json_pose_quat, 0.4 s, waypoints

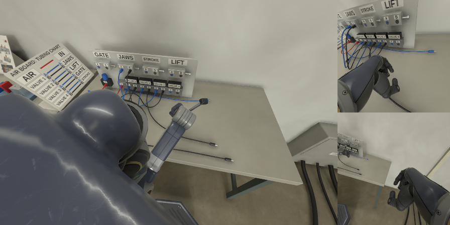R 381 -475 1271, 1 45 -90, 82 51 26, 10, tips 17 29 106, 18 64 108, 6 44 74, -10 40 66, -21 39 59. L 428 337 964, 40 -7 -91, -21 -98 -2, 9, tips 17 -30 107, 17 -65 108, 6 -43 74, -10 -40 66, -22 -39 60. Base. Head 50 50. Camera 81 57 1516, 41 49 -77, 77 -64 0
{"right": {"position": [0.381, -0.475, 1.271], "rotation": [0.103, -0.451, -0.863, -0.204], "gripper": 0.010, "thumb": [0.017, 0.029, 0.106], "index": [0.018, 0.064, 0.108], "middle": [0.006, 0.044, 0.074], "ring": [-0.010, 0.040, 0.066], "little": [-0.021, 0.039, 0.059]}, "left": {"position": [0.428, 0.337, 0.964], "rotation": [0.012, 0.972, -0.107, 0.209], "gripper": 0.009, "thumb": [0.017, -0.030, 0.107], "index": [0.017, -0.065, 0.108], "middle": [0.006, -0.043, 0.074], "ring": [-0.010, -0.040, 0.066], "little": [-0.022, -0.039, 0.060]}, "base": [0.000, 0.000, 0.000], "head": [0.872, 0.872]}

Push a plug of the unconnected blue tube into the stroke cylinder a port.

{"right": {"position": [0.381, -0.474, 1.271], "gripper": 0.009, "thumb": [0.017, 0.030, 0.106], "little": [-0.022, 0.040, 0.059]}, "left": {"position": [0.569, 0.388, 0.953], "rotation": [0.046, 0.947, -0.254, 0.193], "index": [0.017, -0.064, 0.108], "middle": [0.006, -0.043, 0.075], "little": [-0.021, -0.039, 0.060]}, "head": [0.870, 0.872]}
